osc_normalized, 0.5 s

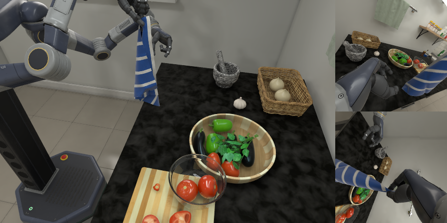R 572 94 423, 61 -44 -66, 47 87 -15, 0, tips 14 40 125, 17 51 126, 6 45 63, -10 43 56, -22 42 51. L 577 294 202, 0 -86 -50, -100 0 0, 24, tips 15 -19 124, 15 -74 126, 6 -43 74, -10 -40 66, -21 -39 59. Camera 806 -631 734, -15 72 -68, 98 21 1

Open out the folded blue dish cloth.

[0.000, 0.000, 0.000, 0.000, 0.000, 0.000, 0.99, 0.000, 0.000, 0.000, 0.000, 0.000, 0.000, 0.000, 0.000, 0.000, 0.000, 0.000, 0.000, 0.000, 0.000, 0.000, 0.000, 0.000, 0.000, 0.000, 0.000, 0.000, 0.49, 0.000, 0.000, 0.000, 0.000, 0.000, 0.000, 0.000, 0.000, 0.000, 0.000, 0.000, 0.000, 0.000, 0.000, 0.000]
